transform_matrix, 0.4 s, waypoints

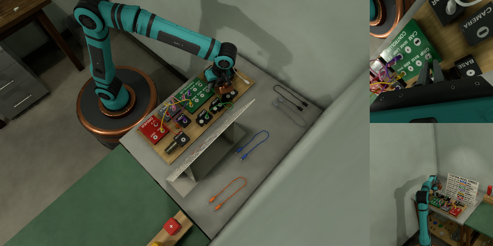R 551 432 64, -13 -18 -97, 20 96 -20, 11. Camera 1059 23 1019, -39 18 -90, 55 84 -7
matrix: -0.971 0.197 -0.135 0.551 0.219 0.960 -0.177 0.432 0.095 -0.201 -0.975 0.064; gripper: 0.011

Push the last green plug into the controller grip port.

matrix: -0.959 0.263 0.106 0.555 0.220 0.925 -0.309 0.430 -0.180 -0.273 -0.945 0.074; gripper: 0.000
